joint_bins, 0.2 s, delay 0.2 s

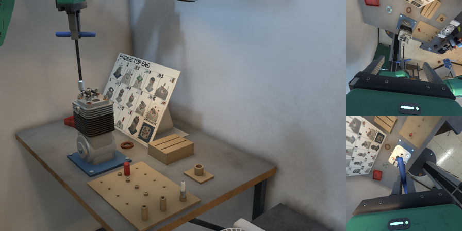R joints 82 32 -82 134 87 -98 -19, 367 -85 421, -1 -1 -100, -86 -50 1, 13. L joints 112 -3 -119 51 -27 103 -135, 604 -60 558, -55 -7 -83, -1 -100 9, 110. Torso joints 821. Base. Camera -347 -987 610, 74 56 -38, 60 -80 -1

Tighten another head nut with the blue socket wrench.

127 135 129 132 129 129 38 0 128 128 128 128 128 128 128 255 128 128 128 128
